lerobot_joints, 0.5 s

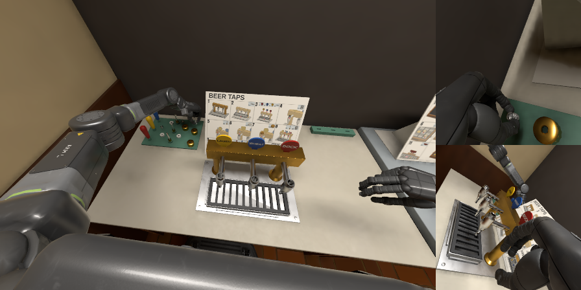R joints 106 114 -109 112 143 -72 -83, 252 -387 221, 14 38 -91, 31 86 40, 26, tips 15 26 124, 24 67 126, 7 68 126, -10 40 66, -21 39 60. L joints 74 28 -88 46 106 -43 -39, 649 201 50, 0 0 -100, -71 71 0, 3, tips 15 -34 124, 16 -59 125, 7 -44 67, -10 -41 60, -21 -40 54. Torso joints 315. Base. Head 7 52. Camera 78 7 618, 60 7 -80, 12 -99 0
{"right_j1.pos": 106.0, "right_j2.pos": 114.3, "right_j3.pos": -109.3, "right_j4.pos": 112.0, "right_j5.pos": 142.6, "right_j6.pos": -71.8, "right_j7.pos": -83.4, "right_grip.pos": 27, "right_thumb_x.pos": 15.1, "right_thumb_y.pos": 26.1, "right_thumb_z.pos": 124.2, "right_index_x.pos": 23.7, "right_index_y.pos": 67.0, "right_index_z.pos": 125.6, "right_middle_x.pos": 6.6, "right_middle_y.pos": 67.7, "right_middle_z.pos": 125.6, "right_ring_x.pos": -10.3, "right_ring_y.pos": 40.2, "right_ring_z.pos": 65.7, "right_little_x.pos": -21.1, "right_little_y.pos": 39.0, "right_little_z.pos": 59.6, "left_j1.pos": 74.0, "left_j2.pos": 28.0, "left_j3.pos": -87.8, "left_j4.pos": 45.6, "left_j5.pos": 106.3, "left_j6.pos": -43.3, "left_j7.pos": -39.4, "left_grip.pos": 3, "left_thumb_x.pos": 15.2, "left_thumb_y.pos": -33.6, "left_thumb_z.pos": 124.1, "left_index_x.pos": 15.7, "left_index_y.pos": -58.9, "left_index_z.pos": 125.3, "left_middle_x.pos": 6.6, "left_middle_y.pos": -43.9, "left_middle_z.pos": 66.9, "left_ring_x.pos": -10.2, "left_ring_y.pos": -40.6, "left_ring_z.pos": 59.8, "left_little_x.pos": -21.2, "left_little_y.pos": -40.2, "left_little_z.pos": 54.2, "t1.pos": 314.7, "forward.pos": 0.0, "left.pos": 0.0, "turn_left.pos": 0.0, "pan.pos": 6.8, "tilt.pos": 51.7}

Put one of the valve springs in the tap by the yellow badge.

{"right_j1.pos": 106.0, "right_j2.pos": 114.3, "right_j3.pos": -109.3, "right_j4.pos": 112.1, "right_j5.pos": 142.5, "right_j6.pos": -71.8, "right_j7.pos": -83.4, "right_grip.pos": 27, "right_thumb_x.pos": 15.0, "right_thumb_y.pos": 25.3, "right_thumb_z.pos": 124.2, "right_index_x.pos": 23.7, "right_index_y.pos": 66.4, "right_index_z.pos": 125.6, "right_middle_x.pos": 6.6, "right_middle_y.pos": 67.8, "right_middle_z.pos": 125.6, "right_ring_x.pos": -10.3, "right_ring_y.pos": 40.1, "right_ring_z.pos": 65.6, "right_little_x.pos": -20.9, "right_little_y.pos": 38.9, "right_little_z.pos": 59.6, "left_j1.pos": 75.6, "left_j2.pos": 30.6, "left_j3.pos": -88.5, "left_j4.pos": 50.3, "left_j5.pos": 105.0, "left_j6.pos": -43.8, "left_j7.pos": -36.1, "left_grip.pos": 0, "left_thumb_x.pos": 16.1, "left_thumb_y.pos": -40.1, "left_thumb_z.pos": 122.3, "left_index_x.pos": 16.0, "left_index_y.pos": -54.0, "left_index_z.pos": 124.1, "left_middle_x.pos": 6.5, "left_middle_y.pos": -43.8, "left_middle_z.pos": 66.7, "left_ring_x.pos": -10.4, "left_ring_y.pos": -40.8, "left_ring_z.pos": 59.5, "left_little_x.pos": -20.7, "left_little_y.pos": -40.2, "left_little_z.pos": 54.3, "t1.pos": 314.7, "forward.pos": 0.0, "left.pos": 0.1, "turn_left.pos": 0.0, "pan.pos": 6.7, "tilt.pos": 51.7}
